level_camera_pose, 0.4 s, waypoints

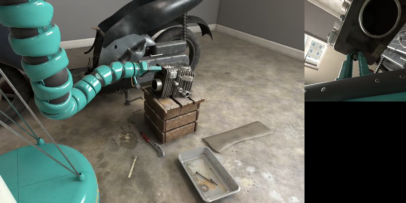R 30 451 1022, 86 19 48, -48 64 60, 15. Camera 884, 0 54 84, 100 0 0
R507613505586519548452564560015

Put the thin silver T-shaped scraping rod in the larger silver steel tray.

R507613505586519548452564560028
